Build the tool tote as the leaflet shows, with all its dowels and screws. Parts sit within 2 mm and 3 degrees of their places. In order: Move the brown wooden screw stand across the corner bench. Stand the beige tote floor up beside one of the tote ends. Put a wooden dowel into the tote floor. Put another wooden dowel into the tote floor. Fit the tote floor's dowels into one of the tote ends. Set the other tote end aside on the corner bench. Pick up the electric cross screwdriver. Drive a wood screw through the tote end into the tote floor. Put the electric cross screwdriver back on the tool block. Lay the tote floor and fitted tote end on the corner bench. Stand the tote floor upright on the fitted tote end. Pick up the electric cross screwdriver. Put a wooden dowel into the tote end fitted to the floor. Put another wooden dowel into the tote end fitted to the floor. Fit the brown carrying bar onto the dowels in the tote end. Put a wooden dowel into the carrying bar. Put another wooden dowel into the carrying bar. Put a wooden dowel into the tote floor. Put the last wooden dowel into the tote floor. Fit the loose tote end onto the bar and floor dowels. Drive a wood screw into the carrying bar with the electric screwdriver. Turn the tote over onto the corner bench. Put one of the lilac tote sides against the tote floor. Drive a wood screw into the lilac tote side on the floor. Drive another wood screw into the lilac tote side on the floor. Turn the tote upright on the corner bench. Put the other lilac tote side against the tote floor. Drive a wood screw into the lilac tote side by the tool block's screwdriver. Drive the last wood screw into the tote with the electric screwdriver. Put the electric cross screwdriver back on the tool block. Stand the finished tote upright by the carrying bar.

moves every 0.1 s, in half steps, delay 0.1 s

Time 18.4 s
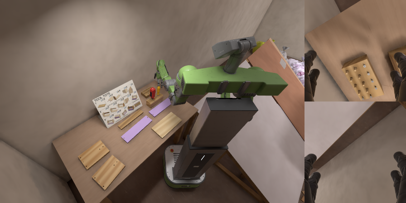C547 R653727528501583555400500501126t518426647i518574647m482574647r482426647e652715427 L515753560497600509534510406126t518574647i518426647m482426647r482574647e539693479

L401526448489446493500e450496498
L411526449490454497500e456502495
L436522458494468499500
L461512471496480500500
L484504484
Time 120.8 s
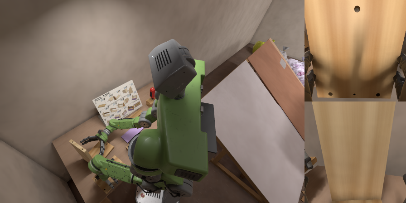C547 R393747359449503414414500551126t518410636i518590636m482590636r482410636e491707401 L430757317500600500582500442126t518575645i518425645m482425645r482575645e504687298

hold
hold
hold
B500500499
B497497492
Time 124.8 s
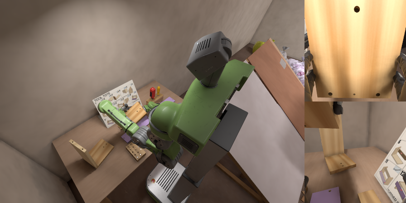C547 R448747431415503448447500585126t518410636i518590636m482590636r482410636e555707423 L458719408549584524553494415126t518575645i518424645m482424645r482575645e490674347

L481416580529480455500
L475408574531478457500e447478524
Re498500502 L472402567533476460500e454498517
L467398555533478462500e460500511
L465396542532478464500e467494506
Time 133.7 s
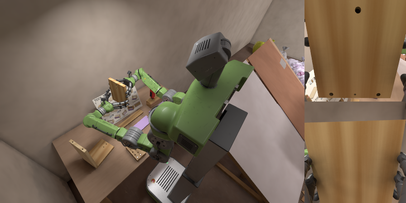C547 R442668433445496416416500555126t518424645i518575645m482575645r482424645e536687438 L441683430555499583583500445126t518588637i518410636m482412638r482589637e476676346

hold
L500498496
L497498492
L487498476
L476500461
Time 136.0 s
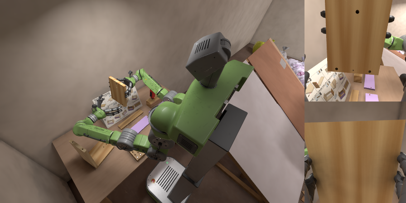C547 R441665433440491420421494560126t518424645i518575645m482575645r482424645e538690436 L431683416555499583583500445126t518588638i518412638m482412638r482588637e470674342

R509480495498534538500
R513494495502528536500 L504498498
R521510496510520531500
R531532492522506521500
R542548489533496510500
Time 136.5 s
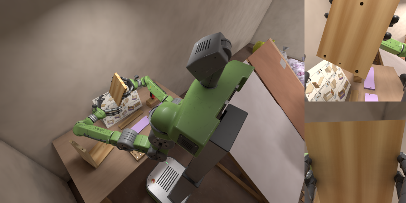C547 R443662432428472437444471577126t518424645i518575645m482575645r482424645e549699427 L431683416555499583583500445126t518588638i518412638m482412638r482588637e470674342

R548556489540486501500
R550558490545480493500
R550558490548478487500
R548558487550478486500
R546558489552476486500
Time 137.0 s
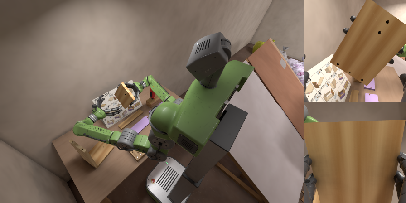C547 R455677429436496423436447556126t518424645i518575645m482575646r482424645e551700428 L431683416555499583583500445126t518588638i518412638m482412638r482588637e470674342

R544556489552476486500
R542556489552476486500
R542558489552476488500
R542556489552476490500
R542556487552476490500
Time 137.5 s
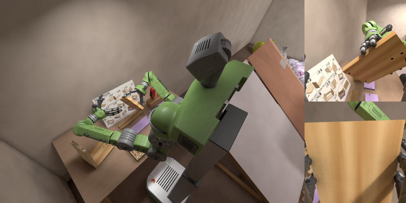C547 R465692427451534420424438520126t518424645i518574645m482575646r482424645e550698429 L431683416555499583583500445126t518588638i518412638m482412638r482588637e470674342

R542556487553474492500e503480478 Le498502502
R540556487551472494500
R538554486551472494500
R540556487549472496500
R540554487548468500500
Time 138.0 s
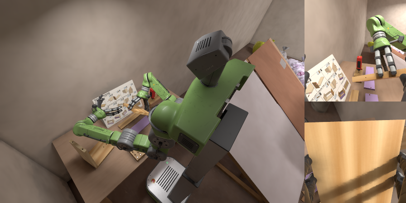C547 R476710423473573437421446471126t518424645i518574645m482575646r482424645e553694422 L431683416555499583583500445126t518588638i518412638m482412638r482588637e470675342

R542554487546466499500
R540554487544466501500
R540556485544464503500e534530466
R540556485542462505500e538534468 Le496492502
R540554485538460504500e544534471 Le496488502
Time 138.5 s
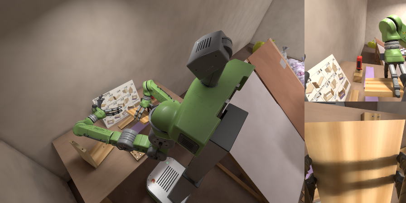C547 R487725420487593466437466430126t518424645i518574645m482575646r482424645e561696413 L431683416555499583583500445126t518588638i518412638m482412638r482588637e470675342

R540554487534458506500
R540556489532456506500
R537554490529454507500e557526480
R538554488527454507500
R537552490523452507500
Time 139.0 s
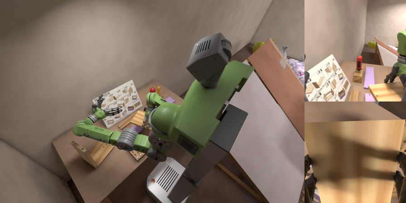C547 R496740418489599492471489405126t518424645i518574645m482575646r482424645e573706406 L431683416555499583583500445126t518588638i518412638m482412638r482588637e470673342

R537552490520452504500
R535552490516450504500
R535552490514448504500
R533550492510446503500
R533548492508446501500
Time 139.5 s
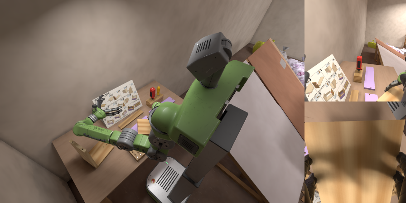C547 R505755416486599503515505401126t518424645i518574645m482575646r482424645e588709404 L431683416555499583583500445126t518588638i518412638m482412638r482588637e470673342

R531548494505446495500
R527548493501448490500
R519548494500452484500t501523505i500456506m500456506r500547507
R513550495500458480500
R506552499500470482500
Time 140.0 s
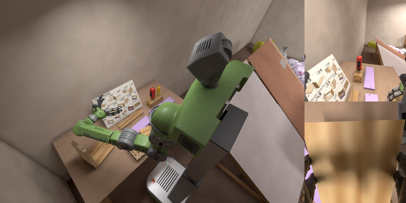C547 R512768414492600501559505419126t518424645i518574645m482575646r482424645e593710403 L431683416555499583583500445126t518588638i518412638m482412638r482588637e470673342

R504552498500482486500
R502544498
R504534498
R504520500
R504510500
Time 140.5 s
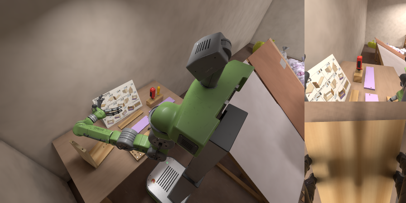C547 R513781414503600500571498430126t519424644i518574645m482575646r482424645e587712404 L431683416555499583583500445126t518588638i518412638m482412638r482588637e470673342

R502504500
R502502500502500500500
hold
hold
R502504500t500511504i500478506m500478506r500523507
Rt500499500i500500501m500500501r500500501
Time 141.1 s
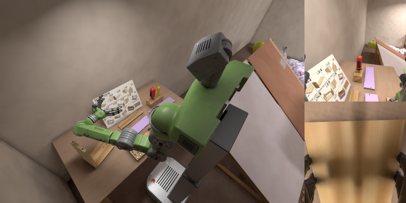C547 R513782414503600500571498429126t519424644i518575645m482575645r482424645e587712404 L431683416555499583583500445126t518588638i518412638m482412638r482588637e470673342

Ri500501500m500501500r500499500
Rt500499500i500501500m500501500r500499499
Rt500499500i500501500m500500499r500499499
Rt500498499m500501499r500499498
Rt500493496i500506496m500506496r500492494
Rt500491495i500510493m500510494r500488492
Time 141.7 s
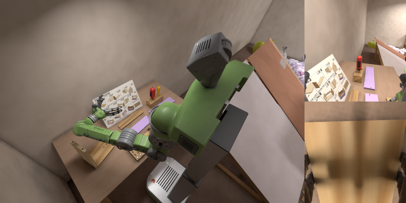C547 R513782414503600501571499429126t519421644i518579644m482579644r482421643e587712404 L431683416555499583583500445126t518588638i518412638m482412638r482588637e470673342

Rt500494496i500508494m500507495r500490494
Ri500504497r500496497
Rm500500499r500501501
Rm500500501r500503502
Ri500499501
Rt500501501r500502502
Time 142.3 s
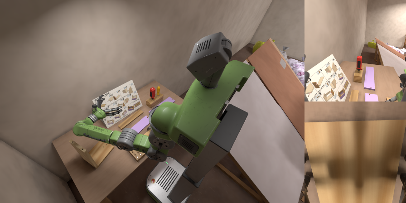C547 R513782414502600501571499429126t519413639i518587639m482587639r482412638e587712404 L431683416555499583583500445126t518588638i518412638m482412638r482588637e470673342

R502496500m500499500
R502490498
R500476500
R500460500500502500500
R493452507500512500500
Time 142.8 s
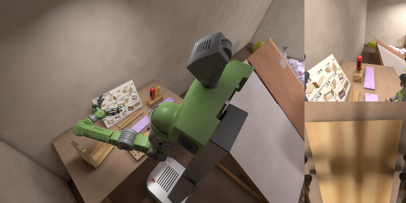C547 R513779414502600501571499429126t519414640i518586639m482586639r482414639e588712404 L431683416555499583583500445126t518588638i518412638m482412638r482588637e470673342

R484452514500526500500
R473462523500540500500
R466478532500552500500
R461488540502560500500
R461488544502564500500
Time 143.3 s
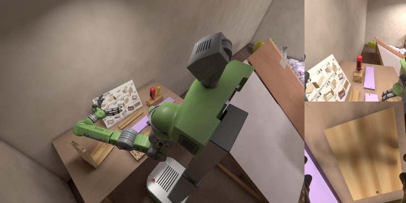C547 R507770418502600500549499413126t519414640i518586639m482586639r482414640e582711404 L431683416555499583583500445126t518588638i518412638m482412638r482588637e470673342

R465486544502566500500
R466484546502566500500
R470482549502564500500
R470478551502564502500
R472478553502564502500
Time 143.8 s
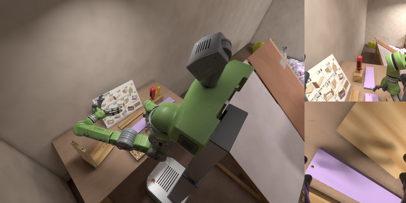C547 R497766431502600500487500401126t519414640i518586639m482586639r482414640e570710408 L431683416555499583583500445126t518588638i518412638m482412638r482588637e470673342

R474476553502564500500
R480476554500564500500
R481474556502564500500
R485472559502564500500
R485472557502564500500
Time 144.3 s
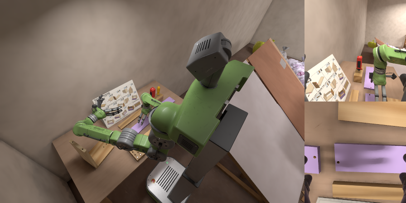C547 R490760446502600499435501424126t519414640i518586639m482586639r482414640e560707413 L431683416555499583583500445126t518588638i518412638m482412638r482588637e470673342

R487470557502564502500
R491468557502564500500
R495466560502566500500
R497464560502564500500
R501464559502564500500
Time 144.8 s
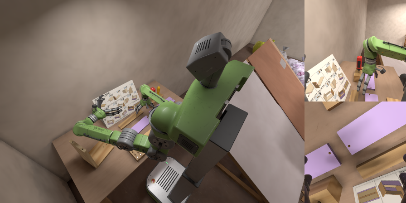C547 R487752461501600499404501473126t519414640i518586639m482586639r482414640e552702421 L431683416555499583583500445126t518588638i518412638m482412638r482588637e470673342

R503462559502564500500
R507462557502564500500
R509460559502564502500
R511460558500564502500
R516458556500564500500
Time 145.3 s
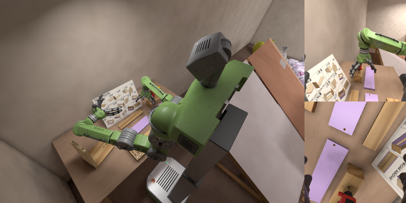C547 R488743477500600500405500531126t519414640i518586639m482586639r482414640e547695429 L431683416555499583583500445126t518588638i518412638m482412638r482588637e470673342

R520456557502564500500
R522456557502566500500
R524456555500564500500
R528456552500564500500
R532456550502564500500
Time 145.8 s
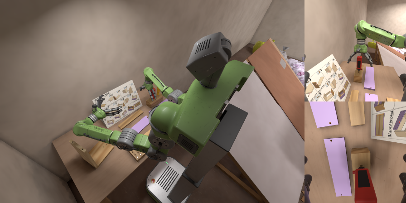C547 R493732492500600499437501578126t519414640i518586639m482586639r482414640e546686437 L431683416555499583583500445126t518588638i518412638m482412638r482588637e470673342

R534454550502564500500
R535456546500562500500
R534458540500558500500
R528466534502548500500
R522476523502534498500
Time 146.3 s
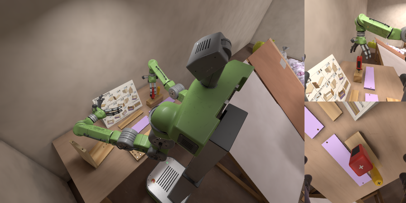C547 R501721504500600500488500599126t519414640i518586639m482586639r482414640e547677444 L431683416555499583583500445126t518588638i518412638m482412638r482588637e470673342

R513486512500520498500
hold
Re495530507
Re495530505
hold
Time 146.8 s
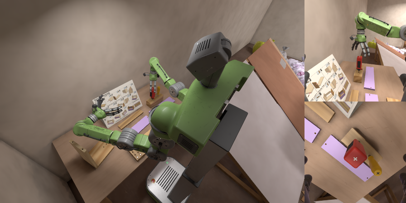C547 R503719507500600500500500600126t519414640i518586639m482586639r482414640e547674446 L431683416555499583583500445126t518588638i518412638m482412638r482588637e470673342

Re498518504
hold
hold
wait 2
Rt500503502i500496502m500498502r500505503
Rt500509505i500491505m500492505r500510506
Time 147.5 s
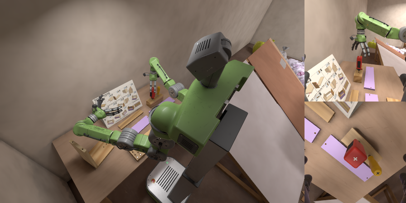C547 R503719507500600500500500600126t519414640i518586639m482586639r482414640e547677446 L431683416555499583583500445126t518588638i518412638m482412638r482588637e470673342

R504500498t500512507i500488507m500488507r500514507
Rt500511505i500489506m500487506r500513505
Rt500508502i500490503m500489503r500512502
Rt500506501i500490502m500490502r500511501
Ri500488500m500489500r500512500
